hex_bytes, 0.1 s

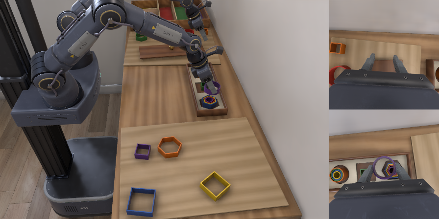R 187 665 879, 46 89 2, 6 0 -100, 65. L 206 666 1321, 48 88 1, 2 0 -100, 53. Base. Camera 750, -1 67 74, 100 1 0

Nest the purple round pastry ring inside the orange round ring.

7E36D37FA8248027B27498176EE8067F482D814840800800800
